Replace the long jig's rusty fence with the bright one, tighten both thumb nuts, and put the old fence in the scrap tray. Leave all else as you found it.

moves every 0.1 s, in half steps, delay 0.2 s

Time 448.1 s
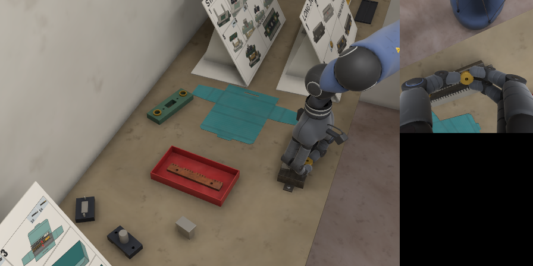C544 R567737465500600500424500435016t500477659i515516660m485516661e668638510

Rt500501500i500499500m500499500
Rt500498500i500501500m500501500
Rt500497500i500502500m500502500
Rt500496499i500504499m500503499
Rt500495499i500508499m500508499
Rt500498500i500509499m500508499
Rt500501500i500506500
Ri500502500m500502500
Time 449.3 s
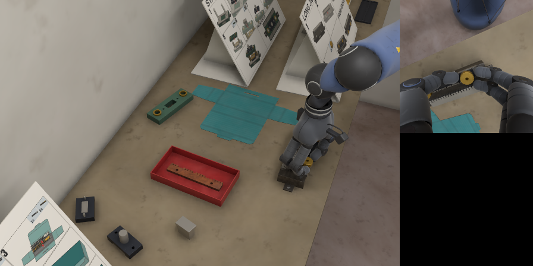C544 R567737465500600500424500435029t500474658i515525660m485526660e668638510

R500498496500448500500e504496498
R499498497500442500500
R501496498502434501500
R501498498502426501500e506496494
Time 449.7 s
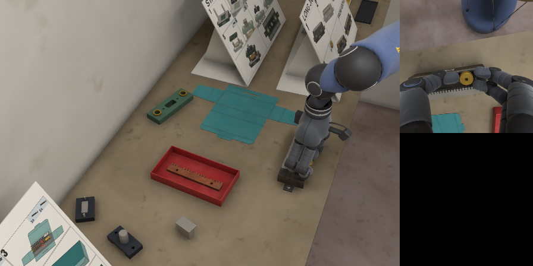C544 R567737465500600500446500416028t500474658i515525660m485524660e669637510

R499496497500422500500
R499496497500416500500e504496493
R499498497500412500500
R500498496500410500500e506496494
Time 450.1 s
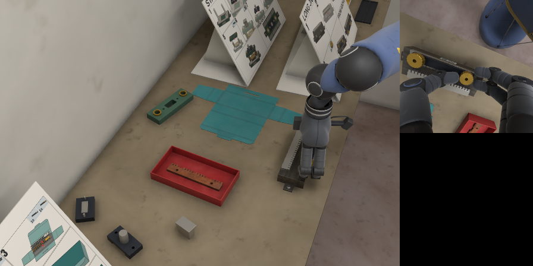C544 R567737465500600500499500400028t500474658i515524660m485524660e669636509

R501498498500408500500
R501498498502408501500e507494493
R499498497502408501500
R499498497500408500500e506496494
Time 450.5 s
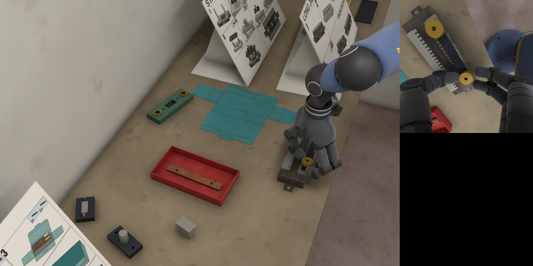C544 R567737465500600500563500423028t500474658i515524660m485524660e670635507

R501498498500408500500
R499498497502410501500e508496495
R499498497502408501500
R500498496500408500500e508496495
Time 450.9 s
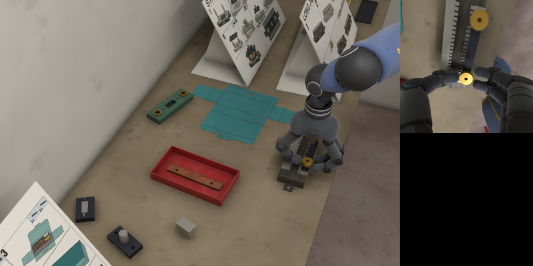C544 R567737466500600500599500483028t500474658i515524660m485524660e671633505

R501498498500408500500
R501498498500410500500
R499498497500412500500e496520521
R499498497500416500500
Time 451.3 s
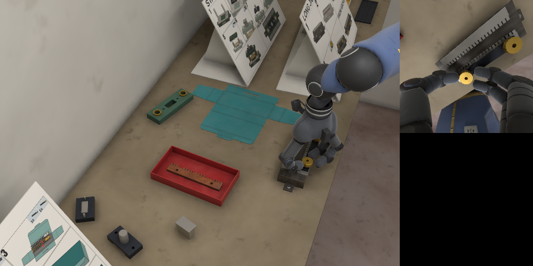C544 R567737466500600500586500552028t500474658i515524660m485524660e672632503

R500498500500422500500
R499496497500428500500
R500498496500434500500
R499498497500440500500e505496496
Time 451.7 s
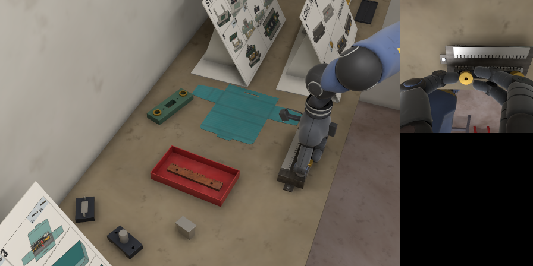C544 R567737466500600499537501593028t500474658i515524660m485524660e671634506

R499498497502448501500
R499496497502458501500
R501498498500476500500
R501498498500492500500
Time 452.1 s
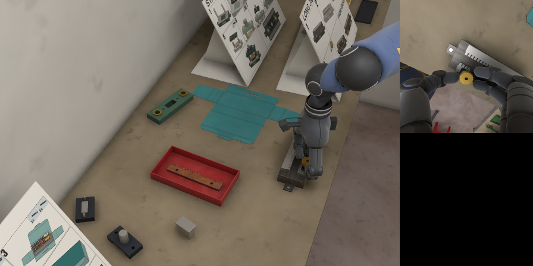C544 R567737465500600500491500600028t500474658i515524660m485524660e671633504

hold
hold
Rt500504500i500495500m500495500
hold
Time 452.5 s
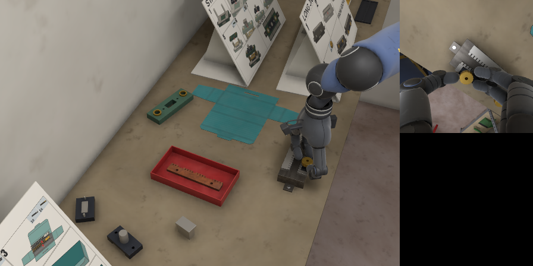C544 R567737466500600500480500598028t500474658i515524660m485524660e671633504

Rt500504500m500495500
Rt500498500i500495500m500495500
Ri500496500m500495500
Ri500495500m500495500
